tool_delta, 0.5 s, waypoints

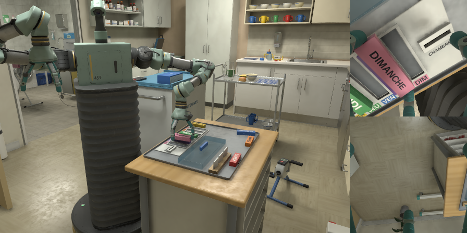R -488 193 967, 0 100 0, 93 0 37, 142, tips 0 -82 147, 71 41 147, -71 41 147. L 20 516 1241, -6 98 -20, -49 -21 -85, 118, tips 0 66 146, 58 -33 147, -59 -33 147. Base. Camera 584, 0 31 95, 100 0 0

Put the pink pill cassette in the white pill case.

R500500500 L495509505502500498485i492501500m508502501
